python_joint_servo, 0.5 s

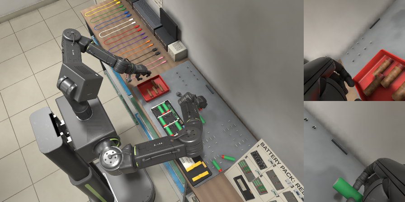R joints 95 21 -118 89 54 -50 85, 598 -38 81, 0 4 -100, 100 9 0, 7, tips 15 25 91, 15 51 92, 5 38 52, -9 36 47, -18 35 43. L joints 99 81 -123 136 29 -51 73, 430 271 101, 10 -1 -99, -99 10 -10, 13, tips 14 -21 90, 14 -57 92, 5 -36 62, -9 -34 55, -18 -32 50. Torso joints 711. Base. Camera 103 -617 1370, 19 49 -85, 88 -47 -7
right.servo_j([1.659, 0.364, -2.060, 1.554, 0.939, -0.870, 1.481])
right.gripper.move(0.007)
right.move_thumb(0.015, 0.025, 0.091)
right.move_index(0.015, 0.051, 0.092)
right.move_middle(0.005, 0.038, 0.052)
right.move_ring(-0.009, 0.036, 0.047)
right.move_little(-0.018, 0.035, 0.043)
left.servo_j([1.723, 1.420, -2.154, 2.375, 0.506, -0.889, 1.282])
left.gripper.move(0.013)
left.move_thumb(0.014, -0.021, 0.090)
left.move_index(0.014, -0.057, 0.092)
left.move_middle(0.005, -0.036, 0.062)
left.move_ring(-0.009, -0.034, 0.055)
left.move_little(-0.018, -0.032, 0.050)
torso.move(0.711)
base.move(0.000, 0.000, 0.000)

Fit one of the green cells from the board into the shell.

right.servo_j([1.607, 0.357, -2.039, 2.015, 0.696, -1.235, 2.047])
right.gripper.move(0.000)
right.move_thumb(0.015, 0.032, 0.087)
right.move_index(0.016, 0.044, 0.088)
right.move_ring(-0.009, 0.036, 0.046)
right.move_little(-0.018, 0.034, 0.043)
left.servo_j([1.723, 1.418, -2.154, 2.374, 0.507, -0.890, 1.283])
left.gripper.move(0.012)
left.move_thumb(0.014, -0.022, 0.090)
